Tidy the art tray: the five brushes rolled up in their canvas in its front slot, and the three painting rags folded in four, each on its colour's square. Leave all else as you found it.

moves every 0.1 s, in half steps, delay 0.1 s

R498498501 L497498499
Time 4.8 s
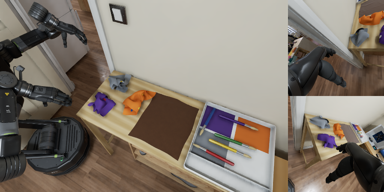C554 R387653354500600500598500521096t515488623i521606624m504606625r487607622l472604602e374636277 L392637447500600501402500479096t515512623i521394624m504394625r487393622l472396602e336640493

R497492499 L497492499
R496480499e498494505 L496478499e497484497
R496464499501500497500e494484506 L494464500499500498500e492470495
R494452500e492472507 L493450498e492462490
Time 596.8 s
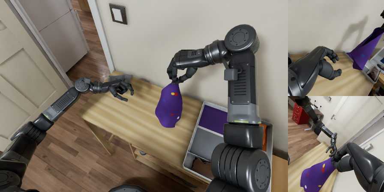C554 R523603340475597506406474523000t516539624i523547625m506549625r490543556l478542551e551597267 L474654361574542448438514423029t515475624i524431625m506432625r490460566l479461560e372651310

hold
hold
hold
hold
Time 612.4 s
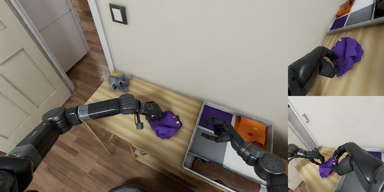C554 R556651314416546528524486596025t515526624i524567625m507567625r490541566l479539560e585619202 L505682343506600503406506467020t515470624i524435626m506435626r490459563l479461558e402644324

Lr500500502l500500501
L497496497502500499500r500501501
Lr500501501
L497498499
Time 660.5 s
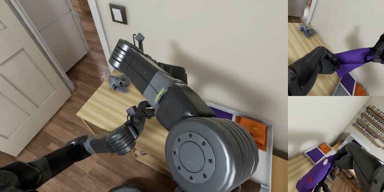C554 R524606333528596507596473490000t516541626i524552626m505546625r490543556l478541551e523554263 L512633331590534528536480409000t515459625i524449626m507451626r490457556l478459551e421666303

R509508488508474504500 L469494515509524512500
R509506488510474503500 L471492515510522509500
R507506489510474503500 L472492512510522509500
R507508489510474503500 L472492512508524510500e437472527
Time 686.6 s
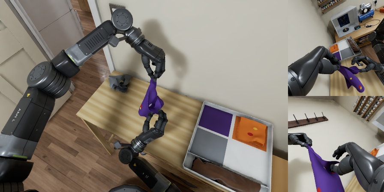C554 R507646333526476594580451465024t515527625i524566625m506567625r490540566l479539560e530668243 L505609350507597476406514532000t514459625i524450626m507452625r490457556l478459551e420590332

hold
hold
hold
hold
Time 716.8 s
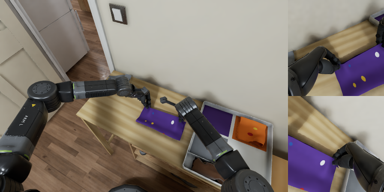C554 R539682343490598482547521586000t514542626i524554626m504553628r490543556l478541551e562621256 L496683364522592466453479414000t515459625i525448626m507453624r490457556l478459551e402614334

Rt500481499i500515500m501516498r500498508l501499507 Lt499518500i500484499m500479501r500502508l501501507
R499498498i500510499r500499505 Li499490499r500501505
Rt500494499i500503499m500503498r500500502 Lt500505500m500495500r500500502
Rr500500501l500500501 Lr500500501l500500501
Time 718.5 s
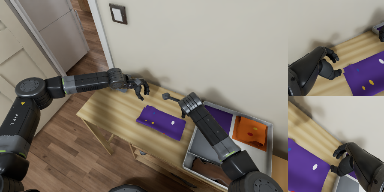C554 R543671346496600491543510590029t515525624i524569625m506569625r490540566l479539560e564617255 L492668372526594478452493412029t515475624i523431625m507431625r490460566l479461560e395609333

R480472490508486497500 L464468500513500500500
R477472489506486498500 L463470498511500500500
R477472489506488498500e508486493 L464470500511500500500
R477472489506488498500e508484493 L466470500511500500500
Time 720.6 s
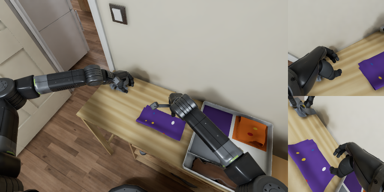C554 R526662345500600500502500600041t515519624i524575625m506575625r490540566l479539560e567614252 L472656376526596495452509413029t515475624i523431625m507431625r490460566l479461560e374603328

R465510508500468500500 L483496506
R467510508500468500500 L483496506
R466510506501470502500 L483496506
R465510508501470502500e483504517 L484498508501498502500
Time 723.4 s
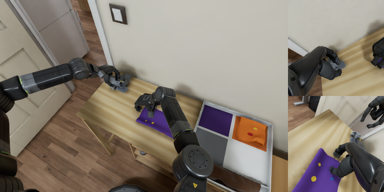C554 R492686358499600501411499546041t515519624i524575625m506575625r490540566l479539560e531626274 L454656386522598497452508412029t515475624i523431625m507431625r490460566l479461560e365602324

R501500496
hold
hold
hold
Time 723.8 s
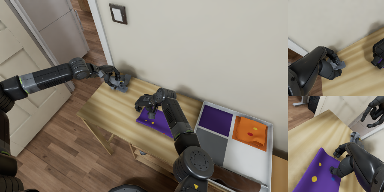C554 R492686358497600502411497546041t515519624i524575625m506575625r490540566l479539560e532627274 L454655386522598497452508413029t515475624i523431625m507431625r490460566l479461560e365602324

hold
R499498498
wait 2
R501500496
hold
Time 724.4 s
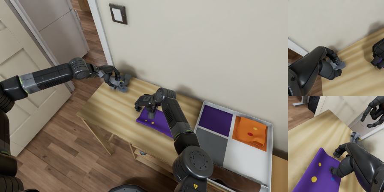C554 R492687358498600502411497546041t515519624i524575625m506575625r490540566l479539560e531627274 L454655386522598497452508413029t515475624i523431625m507431625r490460566l479461560e365602324

hold
Rt500499501
R501498497
hold
hold
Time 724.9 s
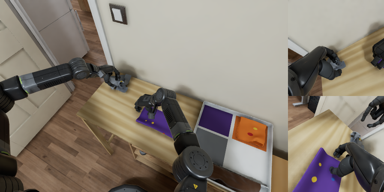C554 R492687358498600502411497546041t515519624i524575625m506575625r490540566l479539560e531627274 L454655386522598497452508413029t515475624i523431625m507431625r490460566l479461560e365602324

R500498494
R499498492t500498500
R497500491
R496498489
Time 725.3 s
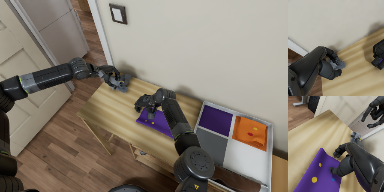C554 R492687357498600502411497546041t515519625i524575625m506575625r490540566l479539560e532628274 L454655386522598497452508413029t515475624i523431625m507431625r490460566l479461560e366602324

R495498487
R495498487
R494498489t501500500
R494498489
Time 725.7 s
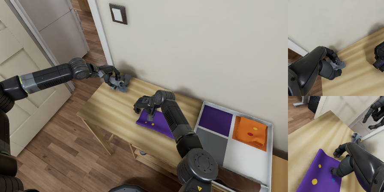C554 R490687355498600502411497546042t514517625i524575625m506575625r490540566l479539560e535628272 L454655386522598497452508413029t515475624i523431625m507431625r490460566l479461560e366602324

R496498489t502501500
R498498490
hold
R498500494
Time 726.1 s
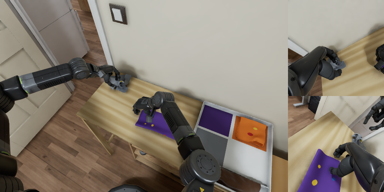C554 R490687354498600502411497546042t515518624i524575625m506575625r490540566l479539560e536629271 L454655386522598497452508413029t515475624i523431625m507431625r490460566l479461560e366602324

hold
hold
hold
R501494496498498501500
R499490496497496499500
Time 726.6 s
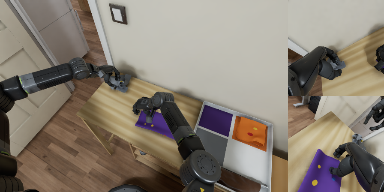C554 R489687354498600502411497546042t515518624i524575625m506575625r490540566l479539560e537629271 L454655386522598497452508413029t515475624i523431625m507431625r490460566l479461560e366602324

R499486496499496498500
R499486492499494496500t499500500
R500490487498492494500
R495496487499490496500
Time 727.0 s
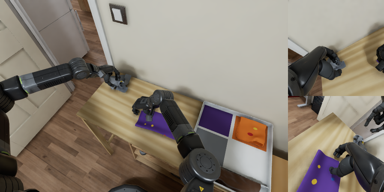C554 R489685353500600500409500542042t516518624i524575625m506575625r490540566l479539560e536627272 L454655386522598497452508413029t515475624i523431625m507431625r490460566l479461560e365602324

R496502489
R499508492497498499500
R501508496
hold
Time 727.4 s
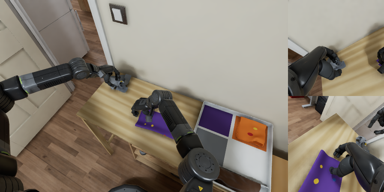C554 R488686351502600498408502539042t515518624i524575625m506575625r490540566l479539560e535627272 L454655386522598497452508413029t515475624i523431625m507431625r490460566l479461560e365602324

R501500496
R501498496
hold
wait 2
R501498497
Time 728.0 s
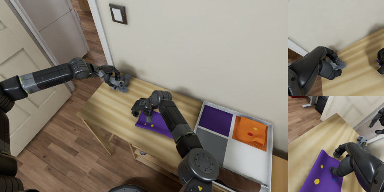C554 R488686351502600498408502539042t515518624i524575625m506575625r490540566l479539560e535628272 L454655386522598497452508413029t515475624i523431625m507431625r490460566l479461560e366602324

R501500497
R501502497
hold
hold
hold
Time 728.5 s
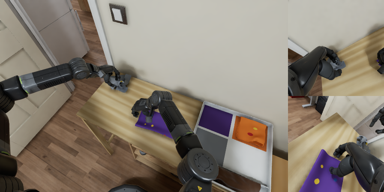C554 R488687351502600498408502539042t515518624i524575625m506575625r490540566l479539560e535628272 L454655386522598497452508413029t515475624i523431625m507431625r490460566l479461560e366602324

Rt500505500i500496500m500495500
R504498494
R508498493t500505500i500496500m500495500
R511498494t500505500i500496500m500495500
R509498495t500504500i500496500m500495500
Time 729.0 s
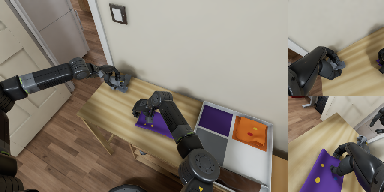C554 R489687350502600498408502539032t515523624i524571625m506570625r490540566l479539560e536628272 L454655386522598497452508413029t515475624i523431625m507431625r490460566l479461560e366602324

R507498495t500504500i500496500m500495500
R506498494t500504500i500496500m500495500
R506500494t500504500i500496500m500495500
R507500495t500505500i500496500m500495500
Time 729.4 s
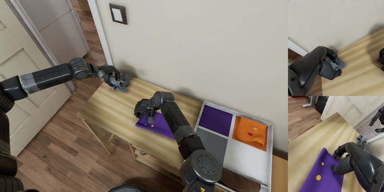C554 R491687350502600498408502539022t515528625i524566625m506564626r490540566l479539560e537628271 L454655386522598497452508413029t515475624i523431625m507431625r490460566l479461560e366602324

R507502495t500505500i500496501m500494500
R507502495t500505499i500496500m500494499
R507502495t500506500i500495500m500493499
R507500495i500493499m500493499
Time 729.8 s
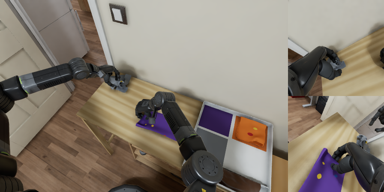C554 R492687349502600499408502539014t516532625i524562626m506560626r490540566l479539560e538628271 L454655386522598497452508413029t515475624i523431625m507431625r490460566l479461560e366602324

R506500494t499505500i500494500
R507502495t499506499i500494500m500493499
Rt499507499i500495500m500493499
R503500497i499493500m500497499
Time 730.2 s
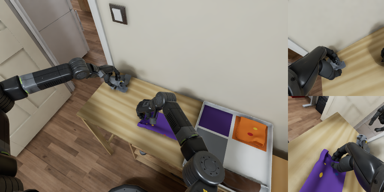C554 R493687349502600499408502539005t516535625i524555626m507556627r490540566l479539560e539628270 L454655386522598497452508413029t515475624i523431625m507431625r490460566l479461560e366602324

Rt499502499i499493499
Ri499493498
Rt499508498i499497499m499494498
Rt500513496i498497498m499492497r500500498l500500498
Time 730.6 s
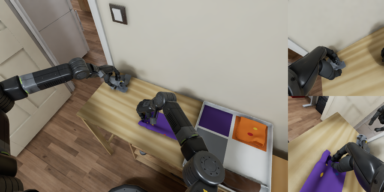C554 R493687349502600498408502539002t516535625i524549625m507555626r490540566l479539560e539628270 L454655386522598497452508413029t515475624i523431625m507431625r490460566l479461560e366602324

Rt500517495i498496498m499491496r500500497l501500497
hold
Rr500500497l501501497
Rr500500497
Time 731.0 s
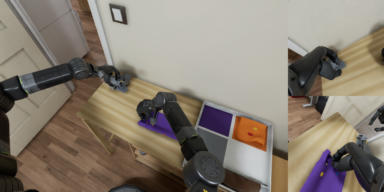C554 R493687349502600498408502539000t516537625i523551625m506553626r490540563l479539557e539628270 L454655386522598497452508413029t515475624i523431625m507431625r490460566l479461560e366602324

Rl500500498
R497500497t500512496i499497499m500495497
R492498501t499500499i501508501m500506499r500500502l501500501
R488496502t499486500i501519501m500518500l500500503
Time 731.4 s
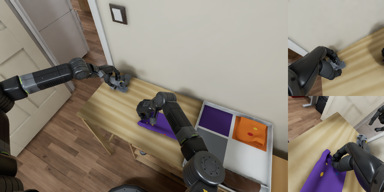C554 R493687349502600498408502539000t517537625i523551625m506553626r490540560l479539555e539628270 L454655386522598497452508413029t515475624i523431625m507431625r490460566l479461560e366602324

R486496503t498481499i501522500m500519499r500500502l500500503
R488498502t499481500i500519499m500517500r500500502l500500503
R488498502t499491500i499512499m500508500r500500502l500500502
R492498501t500497500i499505500m500503500r500500502
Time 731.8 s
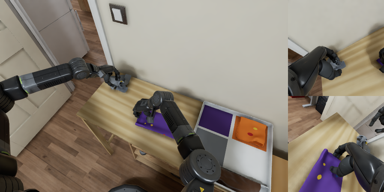C554 R490687350502600498408502539040t515519624i524574625m506574625r490540564l479539558e536628272 L454655386522598497452508412029t515475624i523431625m507431625r490460566l479461560e365602324

R496496499i499500500r500500502l500500501
R497496499i500498500
hold
hold
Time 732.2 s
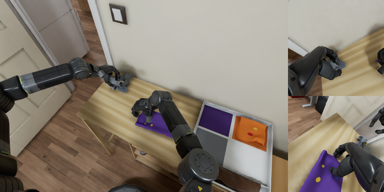C554 R488687351502600498408502539042t515518624i523575625m506575625r490540566l479539559e535628272 L454655386522598497452508412029t515475624i523431625m507431625r490460566l479461560e365602324

hold
R502494499501498497500
R500492500
R500496500501500497500
R501502497501500497500
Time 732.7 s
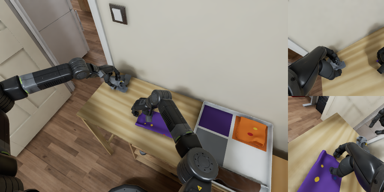C554 R489686351503600499408503538042t515518624i523575625m506575625r490540566l479539559e534628273 L454655386522598497452508413029t515475624i523431625m507431625r490460566l479461560e365602324

R501502497
hold
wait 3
R501500497
R501502497
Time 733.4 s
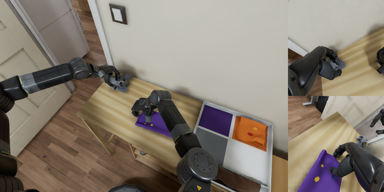C554 R489687351504600499408504538042t515518624i523575625m506575625r490540566l479539559e534628273 L454655386522598497452508413029t515475624i523431625m507431625r490460566l479461560e366602324

hold
R501502497
hold
hold
hold
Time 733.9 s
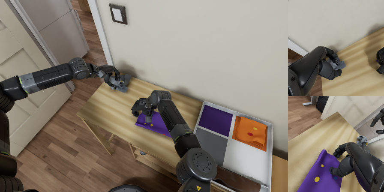C554 R489687352504600499408504538042t515518624i523574625m506575625r490540566l479539559e534628273 L454655386522598497452508413029t515475624i523431625m507431625r490460566l479461560e366602324

hold
Rt500503500i500498500m500497500
R504500494t500505500i500496500m500495500
R508500493t500505500
R511500494t500505500i500496500m500495500
R511500494t500504500i500496500m500495500
R511500494t500504500i500496500m500495500
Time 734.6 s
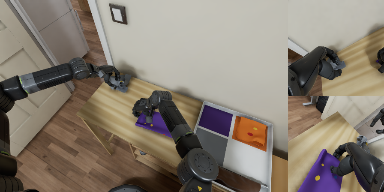C554 R489687351504600499408504538033t515523624i524572625m506570625r490540566l479539559e535628272 L454656386522598497452508413029t515475624i523431625m507431625r490460566l479461560e366602324

R509502495t500504500i500496500m500495500
R509502495t500504500i500496500m500495500
R508500493t500504500i500495500m500495500
R508500493t500505500i500495500m500495500
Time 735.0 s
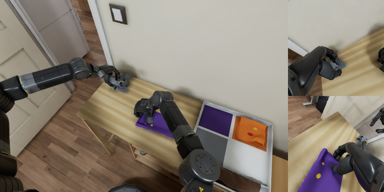C554 R491687351504600499408504538023t515528624i524568625m506564625r490540566l479539559e536628272 L454655386522598497452508413029t515475624i523431625m507431625r490460566l479461560e366602324

R509502495t500504500i500495500m500495500
R507502495t500504500i500495500m500495500
R507500495t500505500i500494500m500495500
R508500493t500505500i500494500m500494500
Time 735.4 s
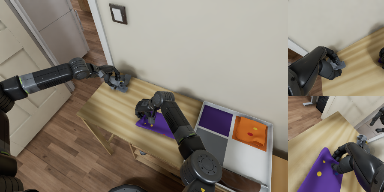C554 R492687350504600499408504538014t515532625i524563626m506559626r490540566l479539559e537628271 L454655386522598497452508413029t515475624i523431625m507431625r490460566l479461560e366602324

R508502493t500505500i500494500m500493499
R507502495t500506500i500493500m500493499
Rt500506500i500493500m500492499
R503502497t500502499i499492499m500497498
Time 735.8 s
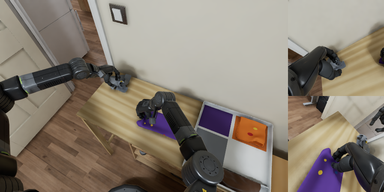C554 R493687350504600500408504538006t515535625i524557626m507555627r490540566l479539559e538628271 L454655386522598497452508412029t515475624i523431625m507431625r490460566l479461560e366602324

Ri499491498
R503502497t500510498i498494498m499494498
R503500497t501515496i498494497m499493497r500501498l500500498
Rt501519495i497493497m499491497r500500497
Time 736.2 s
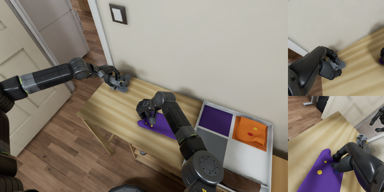C554 R493687350504600499408504538003t515534625i525552626m507552626r490540566l479539559e538628271 L454655386522598497452508413029t515475624i523431625m507431625r490460566l479461560e366602324

Ri498493497l501500497
Rr500500497
Rr500500497l501501498
Rt501519494r500500497l501500498
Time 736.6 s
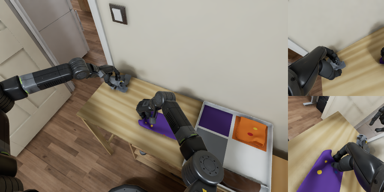C554 R493687350504600499408504538001t515535626i524551626m507551626r490540563l479539557e538628271 L454655386522598497452508413029t515475624i523431625m507431625r490460566l479461560e366602324

R502500495r500500497l500500498
R508490493l500500498
R514476491501500502500r500501497l500500498
R521458488501502504500l500501498
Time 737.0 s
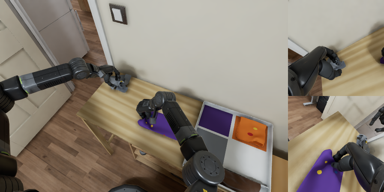C554 R494686349504600499408504538001t515535626i524551626m507550626r490540559l479540554e539628270 L454656386522598497452508413029t515475624i523431625m507431625r490460566l479461560e366602324

R526450484501502504500l500501498
R526448484501500504500r499501499
R526448484499502504500l500501499
R529450487499506504500r499501499
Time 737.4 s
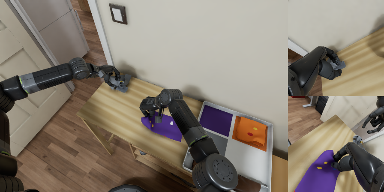C554 R498677347502600500408501539000t515535626i524551626m507550626r490541557l479541552e546625267 L454655386522598497452508413029t515475624i523431625m507431625r490460566l479461560e365602324

R534452488501508504500r500501499
R536454487501508504500r500502499e534478481
R537454485501508504500
R536454483501510504500
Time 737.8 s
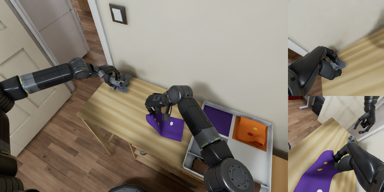C554 R505667345499600501410498544000t515535626i524551626m507550626r490542556l478542551e554621263 L454656386522598497452508412029t515475624i523431625m507431625r490460566l479461560e365602324

R534454483501510504500
R535454485501510504500
R536456487501510504500
R538456486503510503500
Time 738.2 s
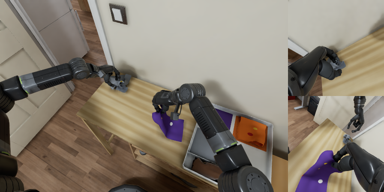C554 R513657342496600502413496550000t515535626i524551626m507550626r490543556l478542551e561618258 L454655386522598497452508413029t515475624i523431625m507431625r490460566l479461560e365602324

R535456485503510503500
R536454483501514504500
R536456483501520504500e528476471
R537456485503524503500
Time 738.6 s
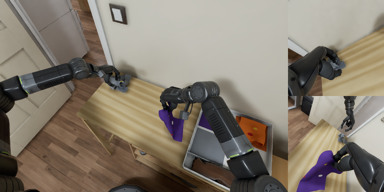C554 R520648339494600504418493557000t514535626i524551626m507550626r490543556l478542551e566615253 L454655386522598497452508413029t515475624i523431625m507431625r490460566l479461560e365602324

R536456487503526503500
R536458487503528503500
R535454485503528503500
R536456483503528503500
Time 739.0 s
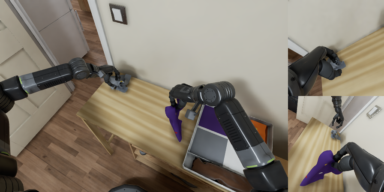C554 R528639337493599508431489572001t514535626i524551626m507550626r490543556l478542551e572610246 L454655386522598497452508413029t515475624i523431625m507431625r490460566l479461560e365602324

R537458485503528503500
R535464485503526503500
R533474486503526501500
R533484486503528501500m499492496
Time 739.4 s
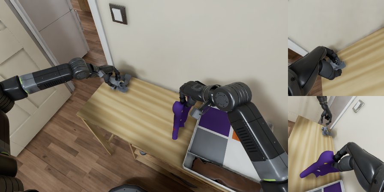C554 R536631334493599512448486584001t514535626i524551626m507551626r490543556l478542551e577606239 L454655386522598497452508413029t515475624i523431625m507431625r490460566l479461560e365602324

R533492486503526501500
R533494486503526501500
R533492486504528499500e513486470
R533492486504528499500
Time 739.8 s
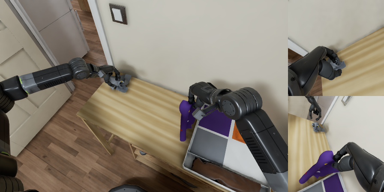C554 R543628332494599515466484593001t513535626i524550626m507551626r490543556l478542551e580605232 L454655386522598497452508413029t515475624i523431625m507431625r490460566l479461560e365602324

R531492487503528501500
R532494488503528501500
R532494488502526499500
R531494487502526499500
